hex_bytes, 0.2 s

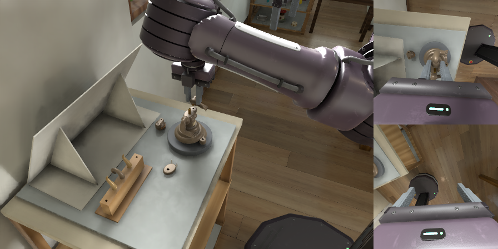R 304 445 934, 0 100 0, 67 0 75, 110. L 15 575 699, 2 100 4, 91 0 -40, 22. Base. Camera 731, -1 70 72, 100 1 0

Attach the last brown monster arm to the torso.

8008008008008008000007F17FF822800800800E0E800800800
